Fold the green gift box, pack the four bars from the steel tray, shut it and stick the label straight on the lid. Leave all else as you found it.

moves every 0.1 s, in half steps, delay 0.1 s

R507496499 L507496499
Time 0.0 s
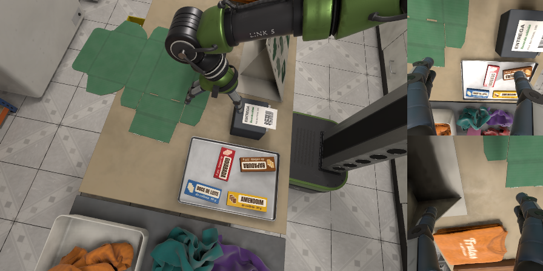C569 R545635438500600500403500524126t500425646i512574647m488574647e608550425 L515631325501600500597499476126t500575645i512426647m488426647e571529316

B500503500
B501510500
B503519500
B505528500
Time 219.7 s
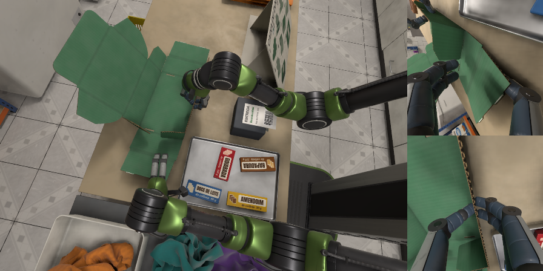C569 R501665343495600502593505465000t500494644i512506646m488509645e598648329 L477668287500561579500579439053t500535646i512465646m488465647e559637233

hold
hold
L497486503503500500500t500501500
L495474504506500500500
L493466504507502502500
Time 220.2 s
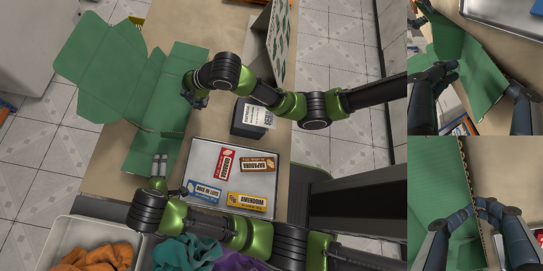C569 R501665344495600502593505465000t500494644i512506646m488509645e597648329 L477667287500561579500579439053t500535645i512465646m488465647e559636233

L494464505508504501500
L497462508508504501500t500499500
L500462513509502498500
L505460515510502499500t500498500
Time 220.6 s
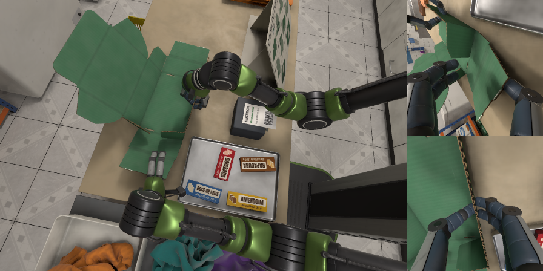C569 R501665344495600502593505465000t500494644i512506646m488509645e597648329 L476661288501557582499582443055t500537645i512465646m488465647e557635233

L507460518510502499500
L507462518508502501500t500497500
Rt500519490i500482491m500480490 L507462518508502501500
L507464520508502501500t500497500
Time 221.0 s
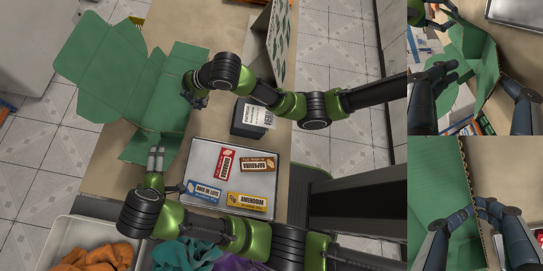C569 R501665344495600502593505465000t500494644i512506646m488509645e597648329 L476654291502552585499585448055t500537646i512465646m488465647e556634233

L507466526508500501500
L508468530507500499500
L508468530507500499500
L511466531507500499500
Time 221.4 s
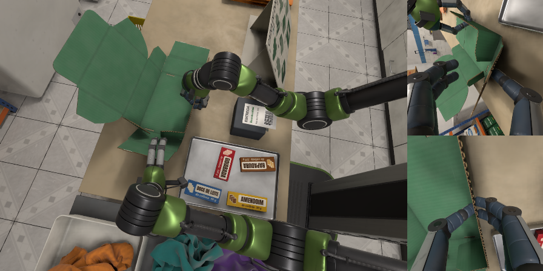C569 R501665344495600502593505465000t500494644i512506646m488509645e597648329 L477648295502548588498588452054t500536646i512465646m488465647e556633234

L509466532507500499500
L509472535508500501500
L510478536508500501500t500498499
L511480538508500501500
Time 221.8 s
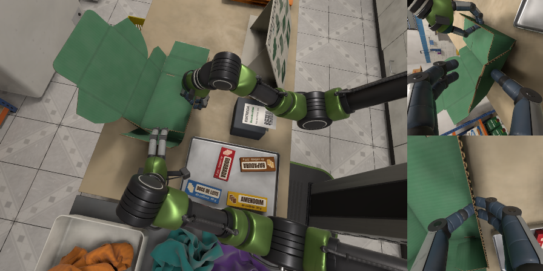C569 R501665344495600502593505465000t500494644i512506646m488509645e597648329 L479642301502544590498590456053t500535646i512465646m488465647e556632236

L511480538507500499500
L511482541507502499500
L511484541507500499500t500499500
L510490539507500499500
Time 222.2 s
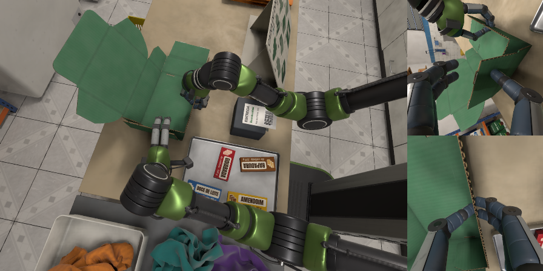C569 R501665344495600502593505465000t500494644i512506646m488509645e597648329 L481639307503540592498592460053t500535645i512465646m488465647e556632239

L510496539506498500500
L509500537506498500500
L509502535
L509502535504498499500t500500501
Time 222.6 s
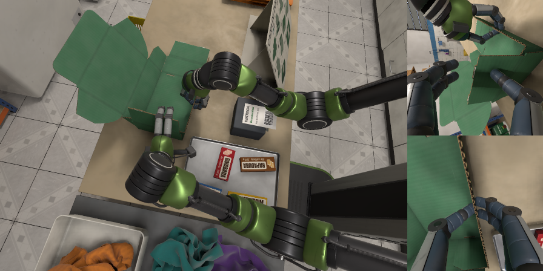C569 R501665344495600502593505465000t500494644i512506646m488509645e597648329 L482637314502536593499593464052t500534645i512465646m488465647e557632241

L510502533
L507500523t500500501
L503500513
hold
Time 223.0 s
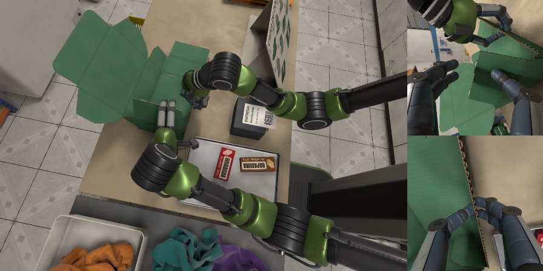C569 R501665344495600502593505465000t500494644i512506646m488509645e597648329 L483638320501535594500594465054t500536646i512465646m488465647e558632243

Lt500499500
hold
L501500502503500500500
L500504494511500501500
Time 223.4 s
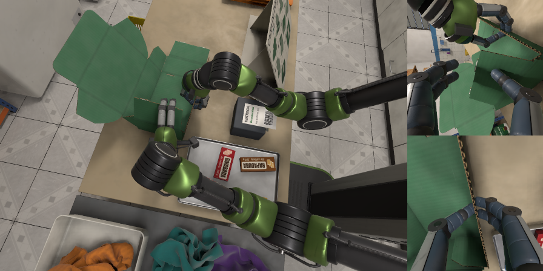C569 R501665344495600502593505465000t500494644i512506646m488509645e597648329 L483638320501535594500594465054t500536646i512465646m488465647e558632244

L500508487520502501500t500499499
L497512481526502499500
L494514481527502498500
L494516481527502498500t500502500
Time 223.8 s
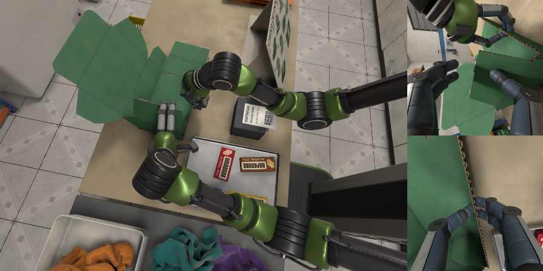C569 R501665344495600502593505465000t500494644i512506646m488509645e597648329 L483639318502526597499597474051t500533645i512465646m488465647e559634241

L494516481527502501500t500503500
L496516480527502501500t500504501
L496514480524502500500t500504501
L496524483518502500500t500504501
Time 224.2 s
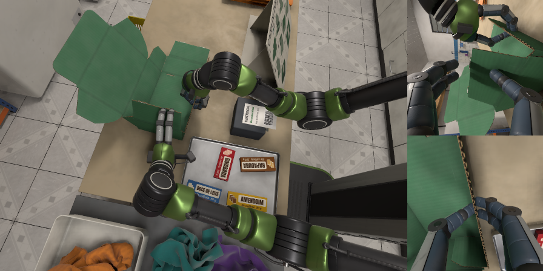C569 R501665344495600502593505465000t500494644i512506646m488509645e597648329 L482641315503509600499600491052t500534645i512465646m488465647e561637236

L495530488
L493536492
L493534495498500501500
L496528501491500502500
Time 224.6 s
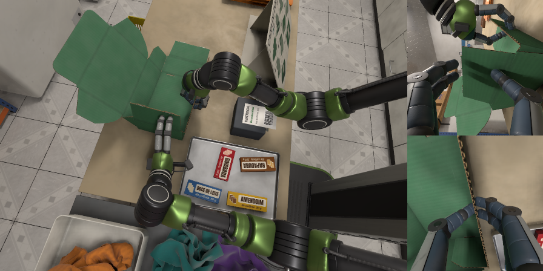C569 R501665344495600502593505465000t500494644i512506646m488509645e597648329 L481646312504501600499600499053t500535645i512465646m488465647e561638234

L497520505484500503500
L498516510480500504500t500505501
Ri500481490 L499514511478500506500
L499516511478500506500i500501500
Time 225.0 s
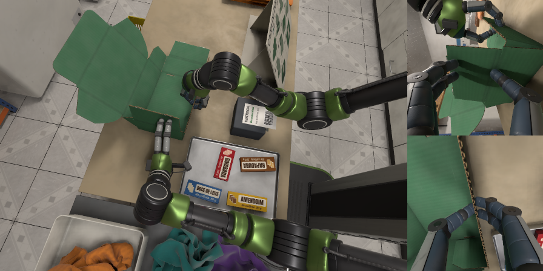C569 R501665344495600502593505465000t500494644i512506646m488509645e597648329 L480650312505508600497600492051t500533645i512465646m488465647e560637235

L498516513477500507500
L499508511477500507500
L501502510474500507500t500500499
L504500510474500507500t500497499i500503500m500503499
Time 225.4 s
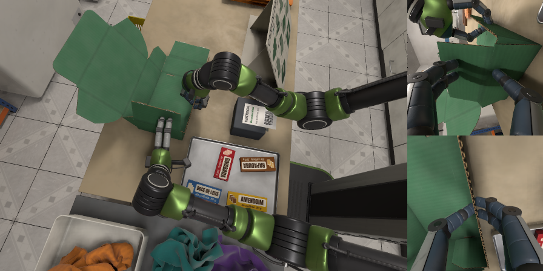C569 R501665344495600502593505465000t500494644i512506646m488509645e597648329 L480653314504522597494597478056t500538646i512465646m488465647e560636237

L502500511474500507500t500492498i500506499m500506498
L503502513474498507500t500487498i500510499m500509498
L502502511472498508500t500501500i500501500m500498500
L503502513472500508500t500505501m500495501
